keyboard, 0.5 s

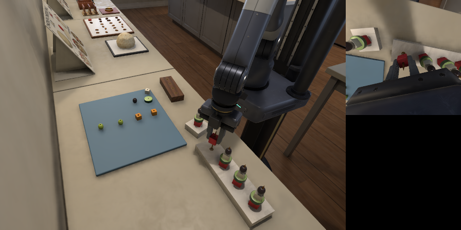R 157 502 465, 0 100 0, 81 0 -59, 26. Base. Camera 590, 3 66 75, 100 -5 0

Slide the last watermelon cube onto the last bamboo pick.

> f13 x4
